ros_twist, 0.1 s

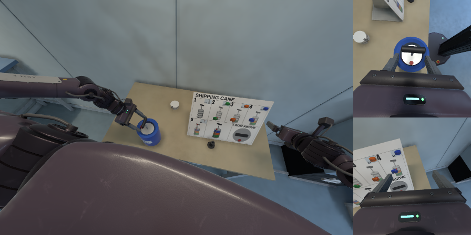R 513 -338 265, 77 0 -64, 0 -100 0, 110. L 319 311 197, 10 -56 -82, -99 -17 0, 70. Base. Camera 117 26 750, 47 19 -86, 37 -93 0

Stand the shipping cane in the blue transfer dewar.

right_twist: {linear: {x: 0.000, y: 0.000, z: 0.000}, angular: {x: 0.00, y: 0.00, z: 0.00}}
right_gripper: {position: 0.110}
left_twist: {linear: {x: -0.023, y: 0.158, z: 0.113}, angular: {x: 0.00, y: 0.00, z: 0.00}}
left_gripper: {position: 0.070}
cmd_vel: {linear: {x: 0.000, y: 0.000}, angular: {z: 0.00}}
